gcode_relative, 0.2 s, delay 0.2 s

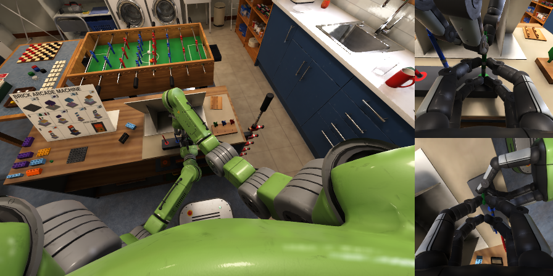R 528 55 887, 0 1 -100, -93 37 0, 1, tips 18 -8 147, 18 9 147, -18 6 145, -18 -6 146. L 513 39 830, 94 2 -34, 2 -100 0, 3, tips 18 9 147, 18 -10 147, -18 -7 146, -18 6 146. Base. Camera 98 -10 1550, 49 -8 -87, -16 -99 0

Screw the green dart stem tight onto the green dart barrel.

T1 G91 G1 X3.6 Y-7.1 Z-0.2 A-0.1 B0.0 C-25.6 S0.0
T2 G91 G1 X0.0 Y0.0 Z0.0 A0.0 B0.0 C0.0 S0.0
